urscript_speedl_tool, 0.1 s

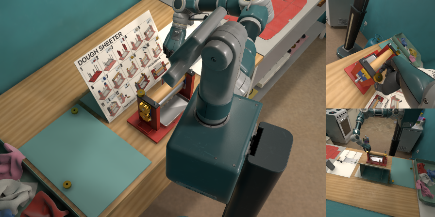R 61 1027 1024, 0 100 0, -35 0 -94, 19, tips 14 23 124, 16 69 124, 6 45 70, -10 42 62, -22 41 56. Base. Camera 1220, 0 80 60, 100 0 0

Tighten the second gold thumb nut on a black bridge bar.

speedl(in_tool([0.000, 0.000, 0.000, 0.00, 0.00, 0.00]), a=5)
rq_move(221)
set_thumb([-0.057, 0.029, 0.003])
set_index([0.049, -0.033, 0.003])
set_middle([0.000, 0.000, 0.000])
set_ring([0.000, 0.000, 0.000])
set_little([0.000, 0.000, 0.000])
set_base([0.000, 0.000, 0.00])
